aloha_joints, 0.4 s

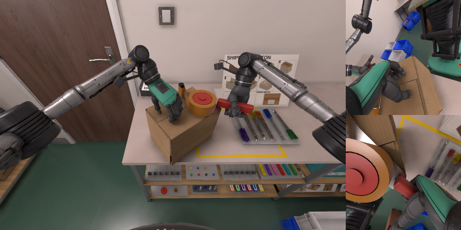R joints 65 33 -58 61 79 -112 42, 459 -217 1019, -84 27 -47, 45 -14 -88, 44, tips 14 -28 116, 19 30 82, 5 32 74, -8 27 72, -19 38 96. L joints 67 23 -62 74 -81 92 97, 465 28 1039, 6 -3 -100, 62 78 1, 44, tips 15 -17 124, 21 -76 126, 4 -76 125, -13 -77 121, -28 -79 109. Torso joints 373. Base. Head 0 45. Camera 90 0 1432, 69 0 -72, 0 -100 0
[1.161, 0.403, -1.079, 1.300, -1.415, 1.602, 1.700, 0.46, 0.015, -0.017, 0.124, 0.021, -0.076, 0.126, 0.004, -0.076, 0.125, -0.013, -0.077, 0.121, -0.028, -0.079, 0.109, 1.133, 0.582, -1.007, 1.069, 1.385, -1.962, 0.741, 0.45, 0.014, -0.028, 0.116, 0.019, 0.030, 0.082, 0.005, 0.032, 0.074, -0.008, 0.027, 0.072, -0.019, 0.038, 0.096, 0.373, 0.000, 0.000, 0.000, 0.000, 0.786]

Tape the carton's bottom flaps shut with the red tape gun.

[1.158, 0.402, -1.085, 1.299, -1.422, 1.599, 1.697, 0.48, 0.015, -0.017, 0.124, 0.021, -0.080, 0.126, 0.004, -0.076, 0.125, -0.013, -0.077, 0.121, -0.028, -0.079, 0.109, 1.137, 0.577, -1.010, 1.062, 1.382, -1.966, 0.744, 0.52, 0.014, -0.032, 0.112, 0.020, 0.033, 0.075, 0.005, 0.033, 0.074, -0.008, 0.027, 0.072, -0.020, 0.038, 0.096, 0.373, 0.000, 0.000, 0.000, -0.001, 0.785]
